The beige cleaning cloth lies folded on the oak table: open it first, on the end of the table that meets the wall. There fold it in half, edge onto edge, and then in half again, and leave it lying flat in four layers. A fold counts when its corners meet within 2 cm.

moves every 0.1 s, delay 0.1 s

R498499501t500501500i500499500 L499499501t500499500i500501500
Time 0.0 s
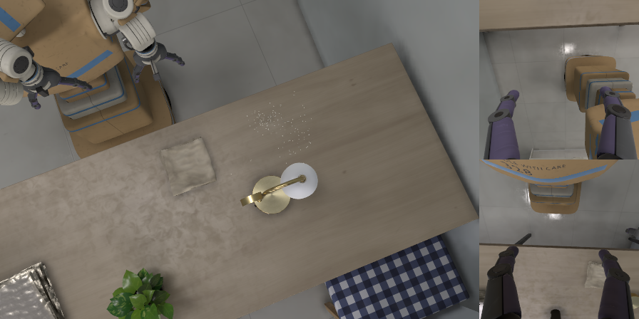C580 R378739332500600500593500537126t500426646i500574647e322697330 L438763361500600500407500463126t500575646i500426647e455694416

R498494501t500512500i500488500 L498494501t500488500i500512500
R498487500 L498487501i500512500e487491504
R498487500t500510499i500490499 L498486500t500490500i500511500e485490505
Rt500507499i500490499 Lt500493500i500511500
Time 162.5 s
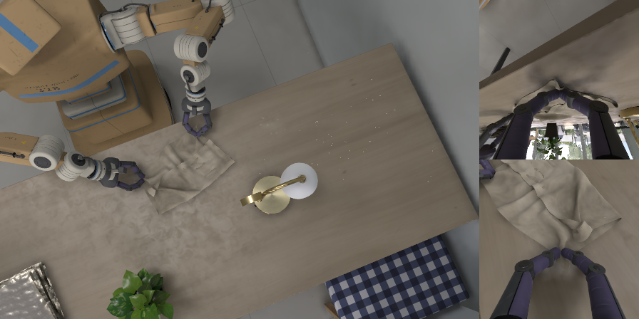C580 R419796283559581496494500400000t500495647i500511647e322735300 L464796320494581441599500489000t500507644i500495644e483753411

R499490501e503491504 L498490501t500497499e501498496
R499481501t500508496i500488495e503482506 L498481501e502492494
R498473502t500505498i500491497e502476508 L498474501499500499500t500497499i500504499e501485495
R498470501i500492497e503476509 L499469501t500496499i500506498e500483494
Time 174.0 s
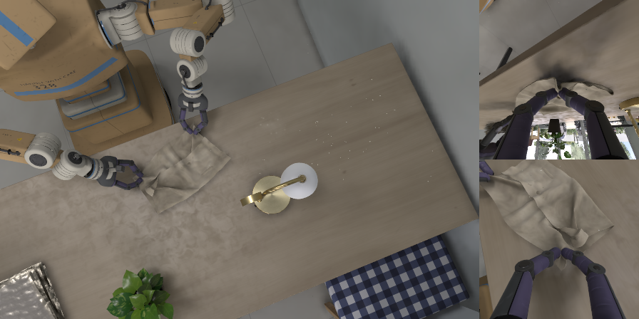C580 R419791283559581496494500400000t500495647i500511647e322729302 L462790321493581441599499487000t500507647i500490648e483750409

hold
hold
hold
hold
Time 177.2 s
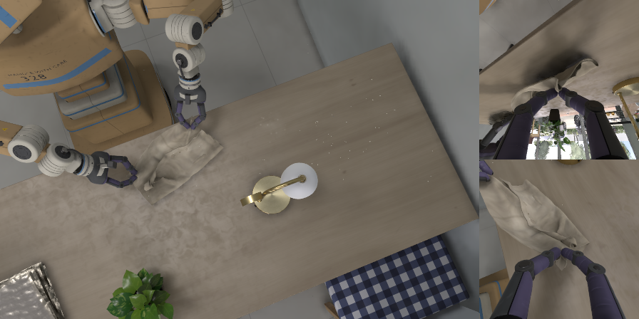C580 R419771283559581496494499400000t500495647i500511647e322711307 L462771321493581442599500487000t500507647i500490648e483735407

R498477500e503481505 L499476500e499478499
R498477501e503481505 L498476501e499478499
R499479501e503482504 L498478501e499479499
R499483501e504483503 L499482501e499481500
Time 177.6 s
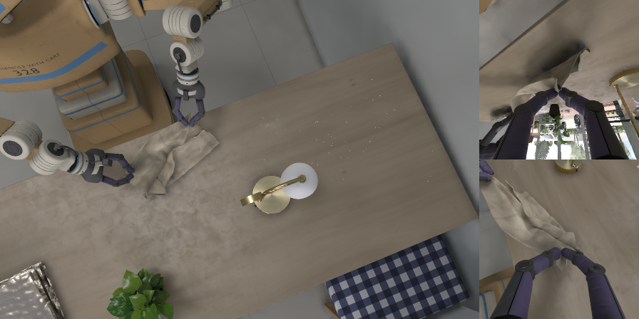C580 R419763283559581495494499400000t500495647i500511647e323702309 L462762321493581442599499487000t500507647i500490648e482726407

R499489500e503488502 L499489500e500486501
R498497500501500500500e503497501
hold
hold
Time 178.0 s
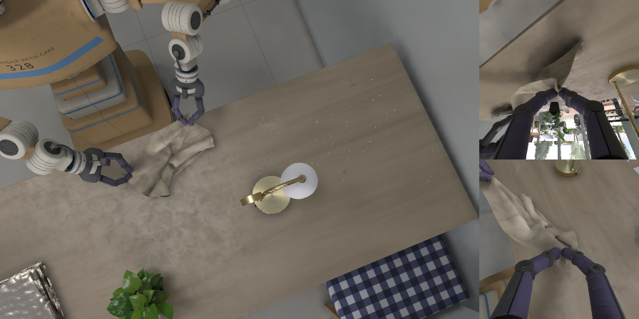C580 R419761283559581496494500400000t500495647i500511647e323699309 L462760321493581442599500487000t500507647i500490648e482723407

hold
hold
hold
R498498501
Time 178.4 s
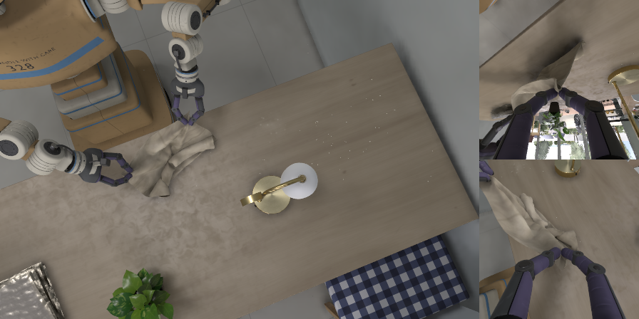C580 R419761283559581496494500400000t500495647i500511647e323699309 L462760321493581442599499487000t500507647i500490648e482723407

hold
hold
hold
hold
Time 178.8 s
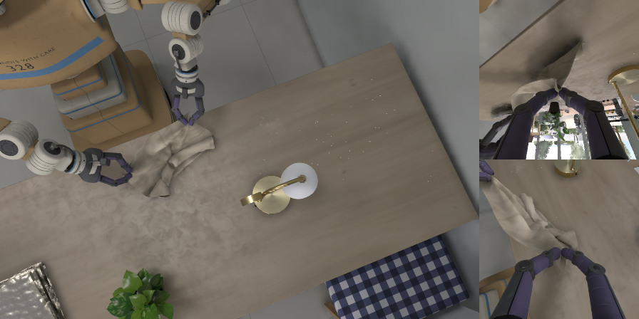C580 R419761283559581496494500400000t500495647i500511647e323699309 L462760321493581442599499487000t500507647i500490648e482723407

hold
R495484506499503497500 L501485500497503500500
R493470511499506495500 L503471500494505501500e499492510
R491462514499508493500 L504464500492506501500e498488514
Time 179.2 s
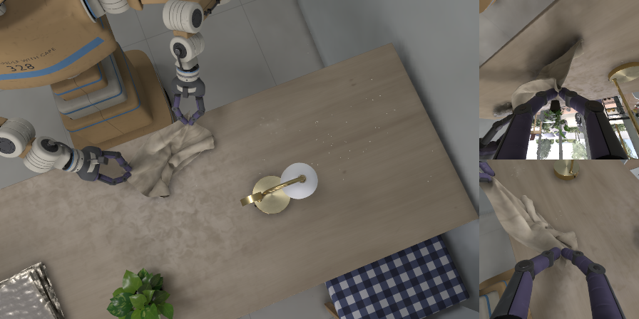C580 R418755285561579493490499401000t500495647i500511647e319694309 L463755321490579439599500484000t500507647i500490648e482721409

R491463515499508493500 L504464500492506501500e498489512
R492463514499508494500 L504465499492507501500e498491509
R492464513500508494500 L504465499492507501500e498491507
R493468512500507494500 L503468500492505502500
